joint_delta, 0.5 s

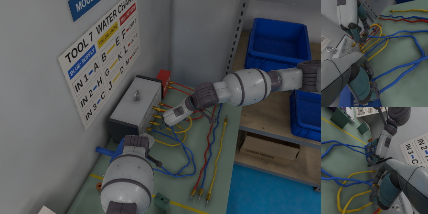R joints 53 46 -66 103 40 -47 -11, 699 -147 106, 40 -22 -89, 48 88 0, 1, tips 27 42 133, 29 71 135, 9 56 78. L joints 73 33 -94 85 68 -37 -20, 720 34 43, 23 14 -96, -31 95 7, 12, tips 24 -36 133, 26 -82 135, 9 -54 91. Torso joints 570. Base. Camera 308 430 961, 42 -54 -73, -80 -60 0

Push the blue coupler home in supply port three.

R500501501502499499502499t501513493i501487492m500500500 L500515509534459494551503t500503499i500500500m500500502 B500500500
